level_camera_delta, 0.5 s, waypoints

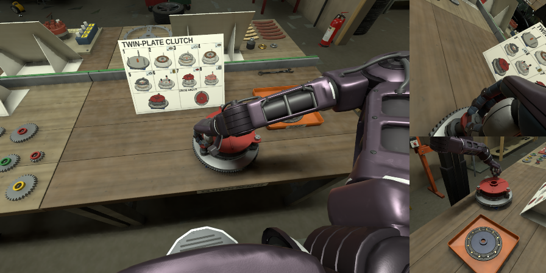R -3 456 294, 0 100 -1, -74 1 68, 9, tips 12 29 103, 20 49 105, 5 54 105, -9 36 47, -18 35 43. Base. Head -10 55. Camera 1431, 0 82 57, 100 0 0

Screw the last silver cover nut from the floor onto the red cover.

R499501502500599500491t501508497i499495498m500492497r500500500l501499501 B500500500
